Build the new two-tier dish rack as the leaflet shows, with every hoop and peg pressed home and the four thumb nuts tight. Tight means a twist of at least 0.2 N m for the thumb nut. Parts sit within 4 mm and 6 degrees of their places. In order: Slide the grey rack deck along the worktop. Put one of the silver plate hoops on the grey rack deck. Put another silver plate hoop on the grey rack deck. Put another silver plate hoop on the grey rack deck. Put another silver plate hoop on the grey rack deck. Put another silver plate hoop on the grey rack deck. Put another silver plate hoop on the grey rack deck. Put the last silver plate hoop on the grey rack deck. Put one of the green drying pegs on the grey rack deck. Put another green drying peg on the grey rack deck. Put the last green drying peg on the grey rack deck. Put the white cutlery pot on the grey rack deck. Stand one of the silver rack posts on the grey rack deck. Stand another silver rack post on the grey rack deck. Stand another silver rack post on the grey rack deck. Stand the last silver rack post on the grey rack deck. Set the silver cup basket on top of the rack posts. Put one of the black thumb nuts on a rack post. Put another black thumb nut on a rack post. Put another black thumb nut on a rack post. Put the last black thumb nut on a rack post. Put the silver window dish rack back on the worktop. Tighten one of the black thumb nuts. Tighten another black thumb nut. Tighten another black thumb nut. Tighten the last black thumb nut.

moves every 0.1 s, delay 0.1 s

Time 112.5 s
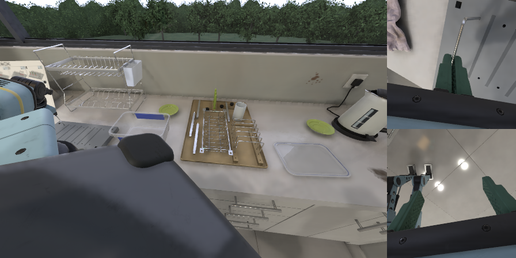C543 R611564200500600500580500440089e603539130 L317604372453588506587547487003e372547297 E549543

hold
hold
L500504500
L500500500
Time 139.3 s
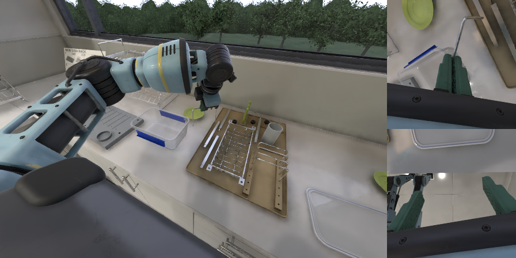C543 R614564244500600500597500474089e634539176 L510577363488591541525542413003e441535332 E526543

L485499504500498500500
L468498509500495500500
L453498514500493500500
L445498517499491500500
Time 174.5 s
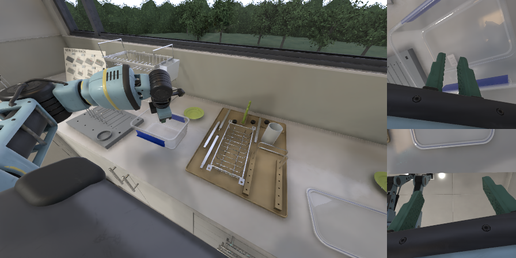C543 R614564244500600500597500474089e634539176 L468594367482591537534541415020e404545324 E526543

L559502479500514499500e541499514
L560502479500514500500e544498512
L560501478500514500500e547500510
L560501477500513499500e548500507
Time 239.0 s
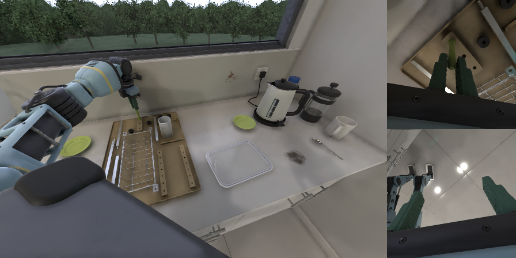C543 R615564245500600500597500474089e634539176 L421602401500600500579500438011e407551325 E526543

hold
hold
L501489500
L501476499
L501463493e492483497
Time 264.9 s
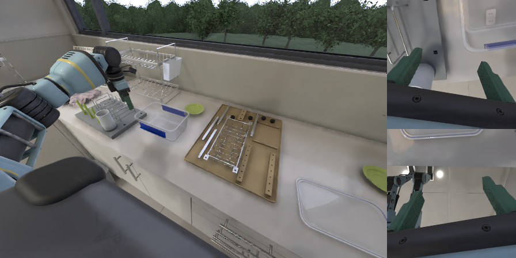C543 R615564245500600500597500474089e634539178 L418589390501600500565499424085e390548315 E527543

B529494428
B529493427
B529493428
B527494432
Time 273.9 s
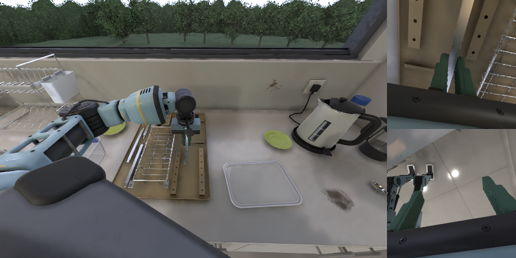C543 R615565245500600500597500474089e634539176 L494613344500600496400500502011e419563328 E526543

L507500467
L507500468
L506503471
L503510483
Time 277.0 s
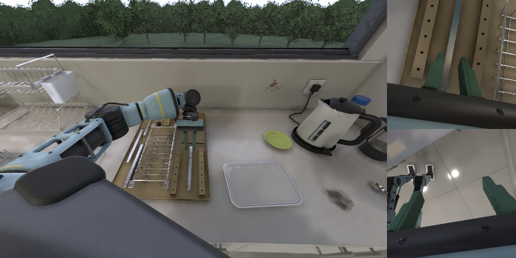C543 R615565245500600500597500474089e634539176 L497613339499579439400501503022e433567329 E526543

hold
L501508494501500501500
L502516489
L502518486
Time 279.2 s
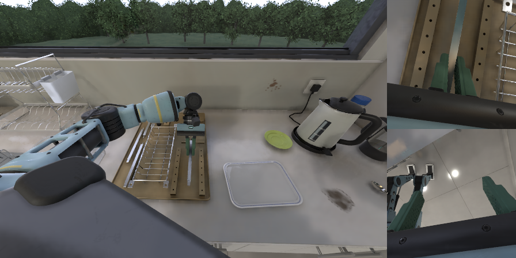C543 R615565245500600500597500474089e634539176 L498611331498579439400499502011e431567329 E526543

L499488500
hold
L500500500
hold
hold
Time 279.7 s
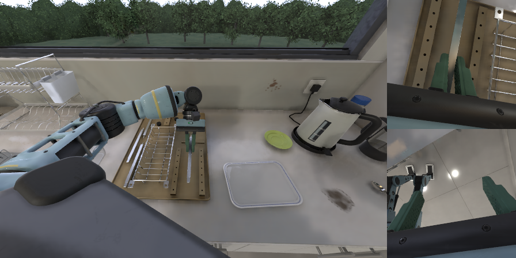C543 R615565245500600500597500474089e634539176 L497607331498579439400499503011e430565329 E526543

B499503504
B497509510
B495516517
B493522523
B491526528
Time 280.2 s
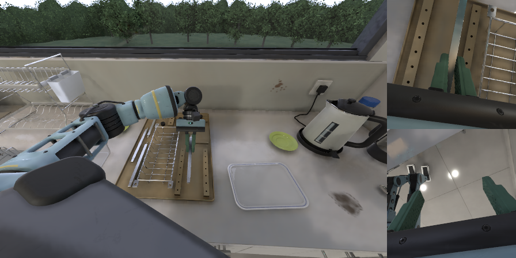C543 R614565245499600500597501474089e633539176 L497607331498579439400499503011e429565329 E526543

B490529532
B489532536
B488534537
B488534537
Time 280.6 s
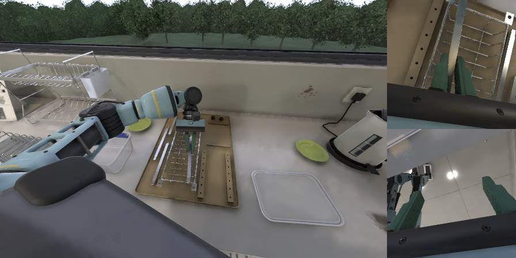C543 R615565245500600500597500474089e633539176 L497607331498579439400499502011e430565329 E526543

B489532536
B490529533
B491526529
B493522524
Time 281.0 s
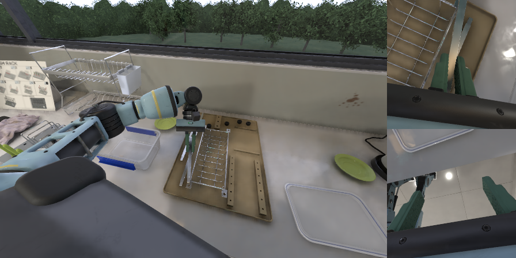C543 R615565245500600500597500474089e634539176 L497607331498579439400499502011e430565329 E526543

B495517519
B497511512
hold
hold
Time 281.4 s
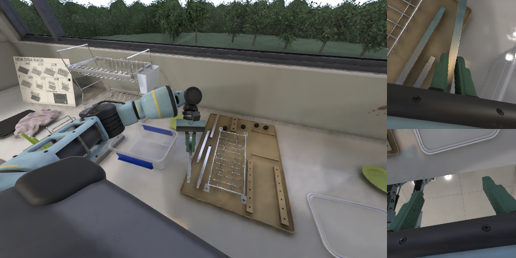C543 R615564245500600500597500474089e634539176 L498607331498579439400499503011e431565329 E527543

hold
hold
hold
hold
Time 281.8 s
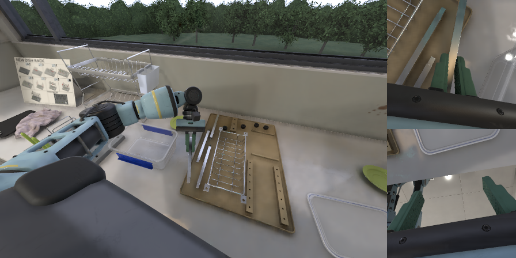C543 R615565245500600500597500474089e634539176 L497607331498579439400499503011e430565329 E526543

hold
hold
hold
hold
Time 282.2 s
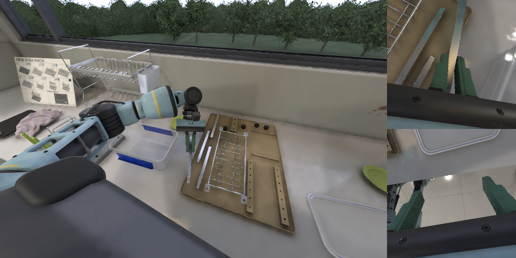C543 R615565245500600500597500474089e634539176 L497607331498579439400499503011e430565329 E526543

hold
hold
hold
L492489506503497501500e490486502
L482478514506494502500e480476502
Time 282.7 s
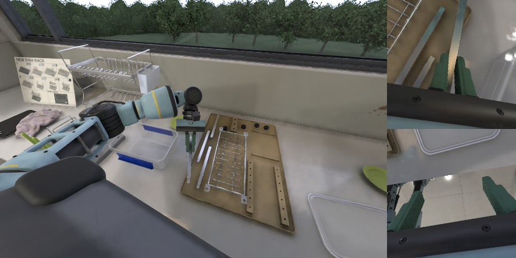C543 R615565245500600500597500474089e634539176 L497607331498579439400499502011e430565329 E526543

L474468521509491503500e474474500
L467464525511489505500e471475497
L462462528512488505500e469468495
L459461529512488505500e470467493
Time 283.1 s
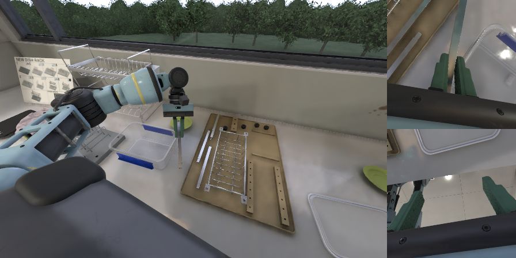C543 R615565245500600500597500474089e634539176 L484592341501588452401494486011e419554329 E526543

L457461528512488506500e471467490
L457461527512488506500e473469488
L457460526512489506500e478470488
L457461525512489506500e480472487
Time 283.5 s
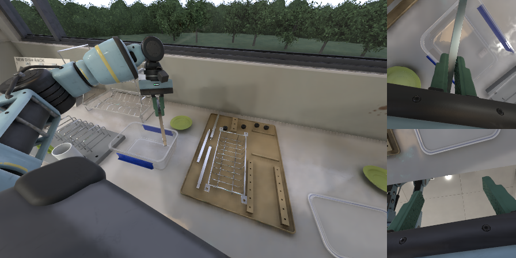C543 R615565245500600500597500474089e634539176 L465575354501595470406491467011e406539325 E526543

Re501499500 L459464524511490506500e484472487
L461467523510491506500e488477488
L460465524510491506500
L457464524511491506500e492485491
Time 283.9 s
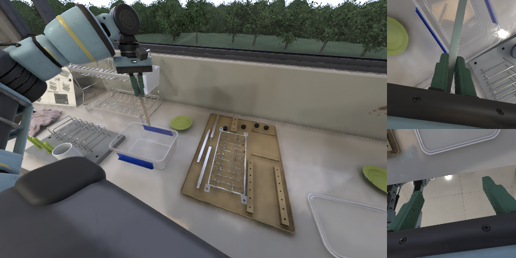C543 R615565245500600500597500474089e634539176 L447559365496599486413490451011e399528319 E526543

L455467522511491507500e491480488
L453475521511491507500e490484488
L448485521512490508500e487496490
L442494521512490510500e484502489
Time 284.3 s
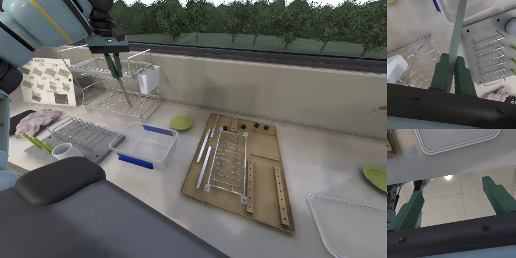C543 R615565245500600500597500474089e634539176 L426546374487599501422491438011e394521315 E526543

L438500521512490510500
L438502520513490510500
L440502518512490510500
L442502515511491510500
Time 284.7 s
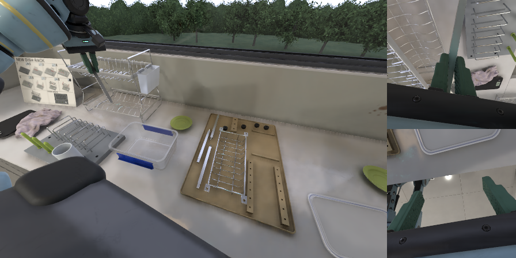C543 R615565245500600500597500474089e634539176 L399546383472595516435493424011e387523310 E526543

L443504513510492511500
L443507512510492511500e487509490
L444511510509492510500e487510489
L446515508508493510500
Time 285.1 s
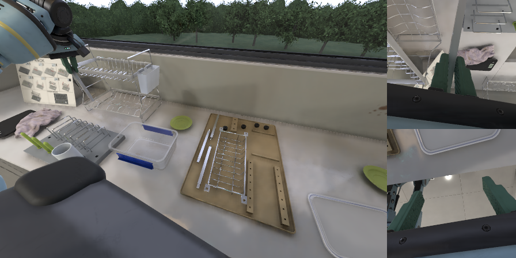C543 R615564245500600500597500474089e634539176 L370549389454585525448497415011e380529305 E526543

L449518507507494511500
L449520505507493511500
L446521504508493511500
L443524503507493512500
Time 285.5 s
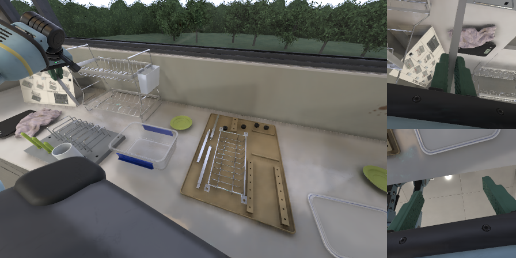C543 R615565245500600500597500474089e634539176 L350556391440575528457498410011e376534302 E526543

L448528502506494511500
L458532501505495510500
L473537500503497507500
L488541501
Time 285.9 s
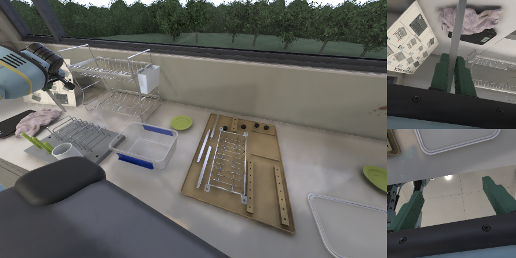C543 R615565245500600500597500474089e634539176 L328572391427562527466500406011e373541299 E526543

L496538501
L499530500
L500517500
hold
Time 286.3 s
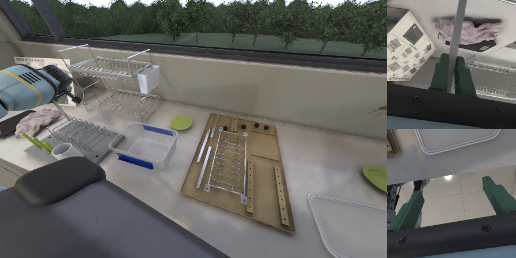C543 R615565245500600500597500474089e634539176 L327584391426562527465500406011e373543300 E526543

hold
hold
hold
hold
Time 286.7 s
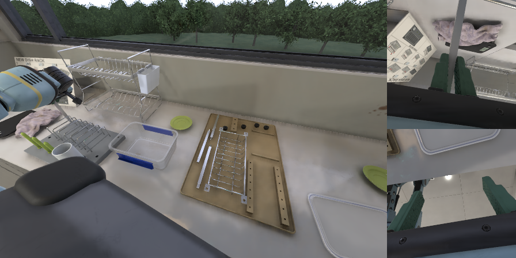C543 R615565245500600500597500474089e634539176 L327585391426562527465500406011e373543300 E526543

L501500500
hold
L501499500
hold
L500500500501500500500
hold
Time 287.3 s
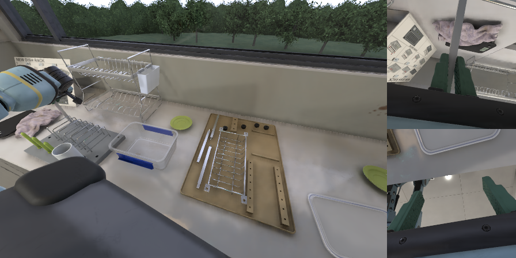C543 R615565245500600500597500474089e634539176 L328585391426562527465500406011e373543300 E526543

L503502501
L506504503500500501500
L505503503
hold
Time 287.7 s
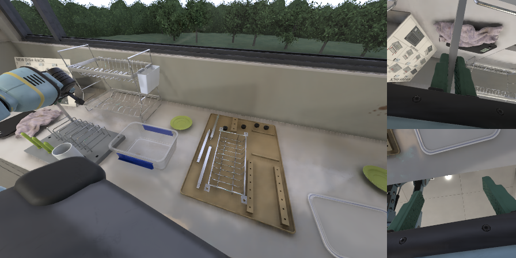C543 R615565245500600500597500474089e634539176 L329586392426561528465500406011e374543300 E526543

hold
hold
L500502500500501500500
L500505500
L500506500
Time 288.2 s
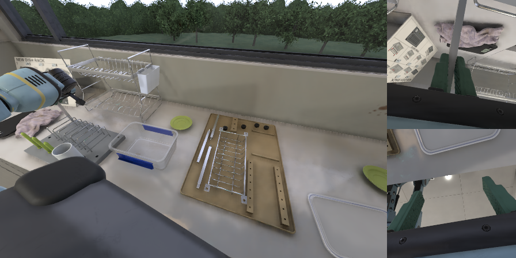C543 R615565245500600500597500474089e634539176 L329587392426561528464500407011e374544300 E526543

L501506500
hold
hold
hold
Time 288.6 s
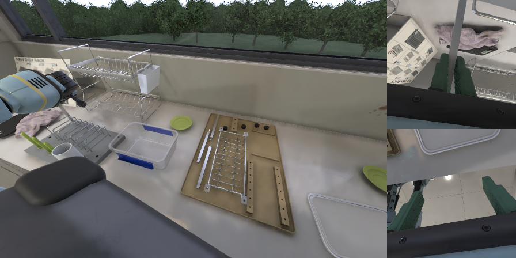C543 R615565245500600500597500474089e634539176 L329589392426561528464500407011e374544300 E526543

L501504499
L501507499
L501508499
L501507500
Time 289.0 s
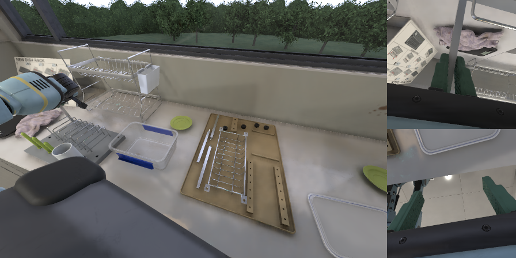C543 R615565245500600500597500474089e634539176 L329591392426560529464501407011e374544300 E526543

hold
hold
hold
L501501500500500499517
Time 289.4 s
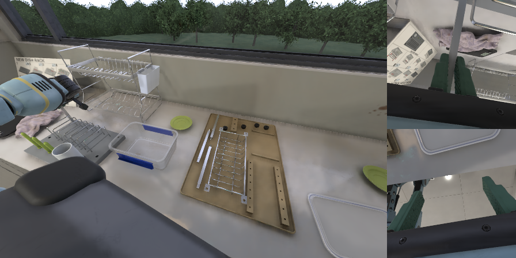C543 R615565245500600500597500474089e634539176 L329592392426560529464500407011e374545301 E526543

hold
hold
hold
hold
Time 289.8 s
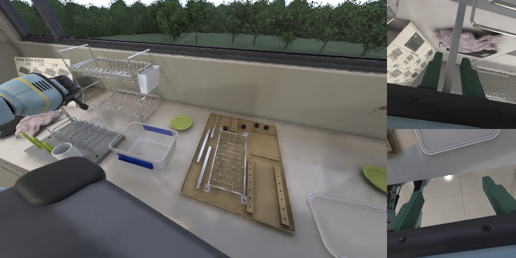C543 R615565245500600500597500474089e634539176 L330592392426561529464501407028e374545301 E526543

hold
hold
hold
hold
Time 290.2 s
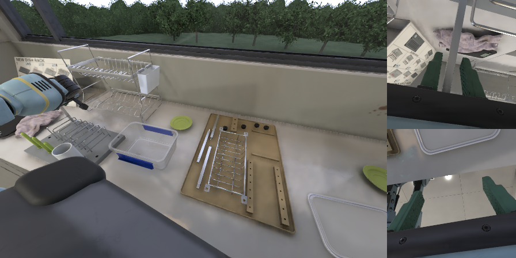C543 R615565245500600500597500474089e634539176 L330592392426561529464501407028e374545301 E526543

hold
hold
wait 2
L508488497
L515474494
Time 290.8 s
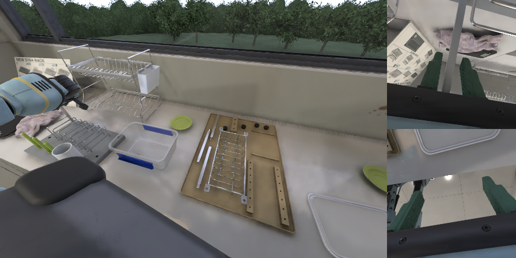C543 R615565245500600500597500474089e634539176 L330592392426561529464501407028e374545301 E526543

L513458494
L511450494498501499493
L528463492495503497500
L547484490492505496500
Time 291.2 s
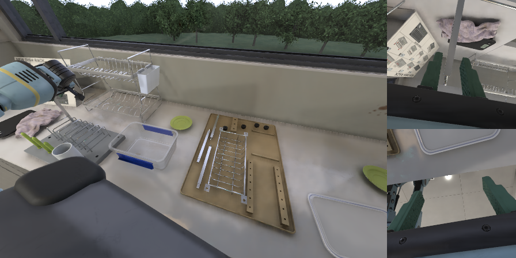C543 R615565245500600500597500474089e634539176 L336575390427562529463500407027e371543297 E526543

L558500488490507495500
L561509486489508495500
L558513486489507495500e504495506
L554513488489507494500e506493509
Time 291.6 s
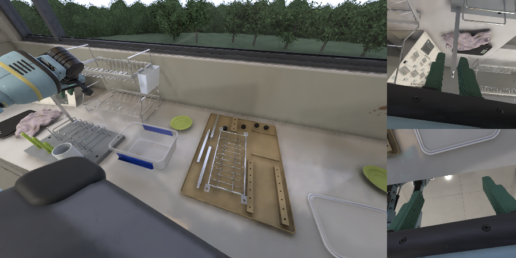C543 R615565245500600500597500474089e634539176 L359573384434570527454491412021e371543297 E526543

L557514488488508494500e508493511
Re501500500 L561516486488509494500e511492513
L560513485488509493500
L557511484488509493500
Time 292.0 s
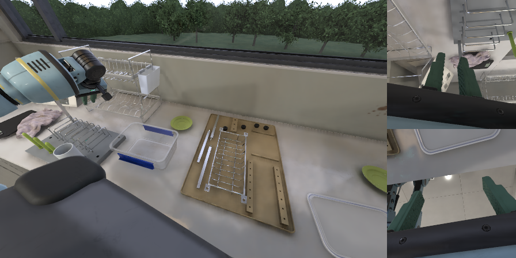C543 R615566245500600500597500474089e634539176 L384579379443579522442481421021e375540301 E526543

L558512483487509494500
Re501500500 L561511482486510493500e520489519
L560512483486510493500e523489521
L557512486486510493500e524491521
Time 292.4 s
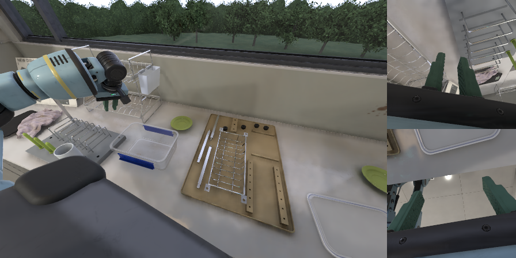C543 R615566245500600500597500474089e634540176 L410584372454588514429473435021e382537309 E526543

L557513486485510493500e528495522
L558512485486511493500e530495521
L559513484485512493500e533496521
L560513483485512492500e535498520
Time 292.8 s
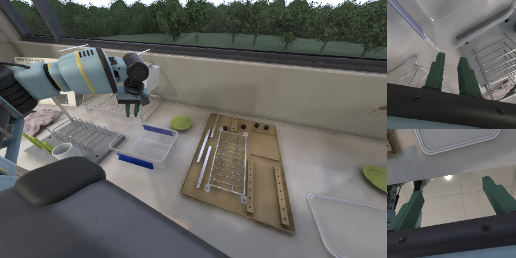C543 R615565245500600500597500474089e634539176 L435588364464593501417468453021e394533317 E526543

L561514483484512492500e539502520
L562513483483513491500e543503519
L563512482482513491500
L562510482483513491500
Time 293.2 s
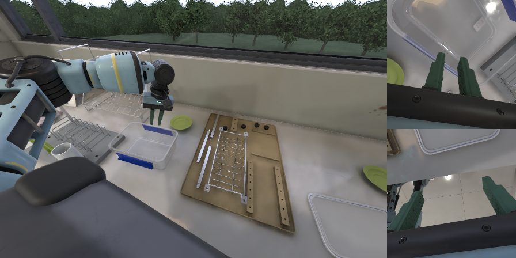C543 R615564245500600500597500474089e634539176 L462593357473595483407470479021e411533326 E526543

L556512482484513492500
L551512484486512493500e544513508
L550515485485512493500e548515505
L552519485484512492500e553522502
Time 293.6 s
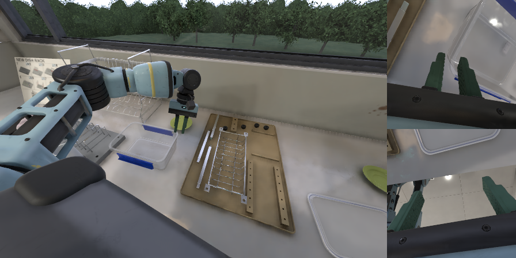C543 R615565245500600500597500474089e634539176 L488598349479591465402479504021e432539332 E526543

L554522485484512491500e558526497
L551524485484512492500e562528491
L539523489488509494500
L524522493493505496500
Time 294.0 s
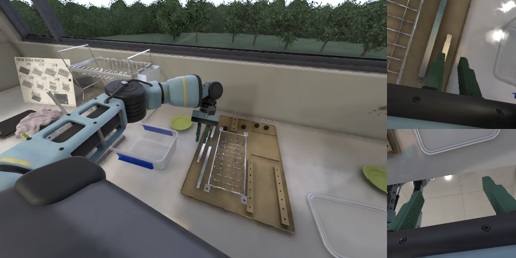C543 R615565245500600500597500474089e634539176 L511607342481582446404495526021e458549330 E526543

L510512497497503498500
L502504499
hold
hold
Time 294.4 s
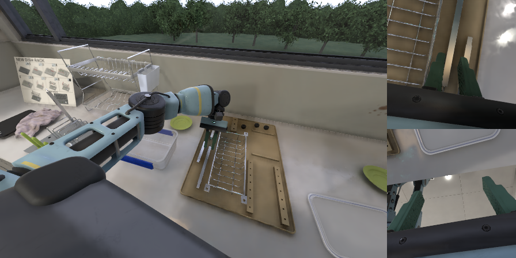C543 R615564245500600500597500474089e634539176 L517613340481579441405500531021e468555327 E526543

L498508494
L497515488
L496517487
L496516487
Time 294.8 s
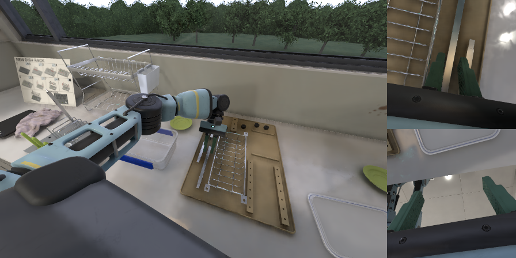C543 R615565245500600500597500474089e634539176 L517618337481579442405500531021e465557327 E526543

L497514489
L498511491
L498507495500500501500
hold
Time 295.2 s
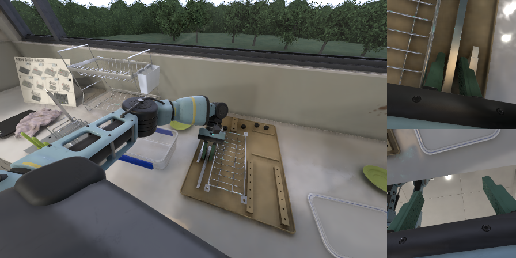C543 R615565245500600500597500474089e634539176 L515623333481579442405500531021e461560328 E526543

L500501500500500500479
hold
hold
hold
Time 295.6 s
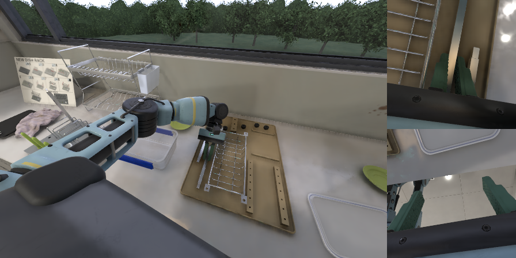C543 R615565245500600500597500474089e634539176 L515623332481579442405500531011e461560328 E526543

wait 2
L499489500e498491502
L499477500e495484504
L500463501e494479504
L500456501e496478504
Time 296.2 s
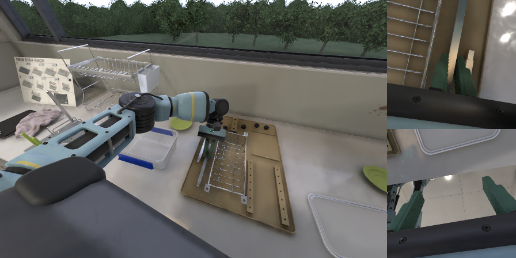C543 R615565245500600500597500474089e634539176 L515617332481579442405500531011e460556329 E526543

L501449502e496474503
L500449500e496476502
L500454500e496478500
L499465500e499483500
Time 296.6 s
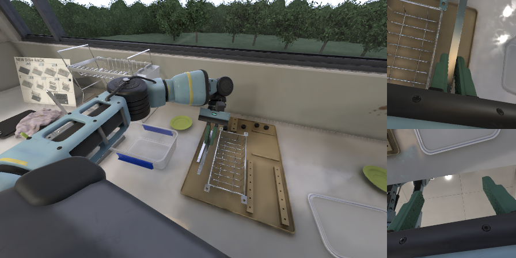C543 R615565245500600500597500474089e634539176 L515595333481579442405500531011e457546330 E526543

L499481500
hold
hold
hold
hold
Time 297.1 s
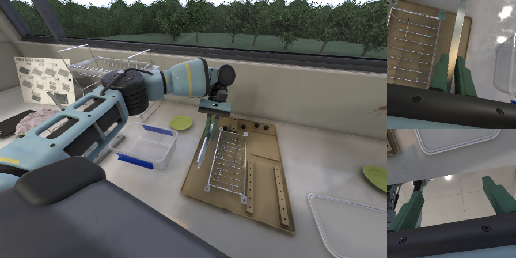C543 R615565245500600500597500474089e634539176 L515588333481579442405500531011e457541330 E526543

B499501501
B498504502
B497509504
L499500500 B496513506
B494516508
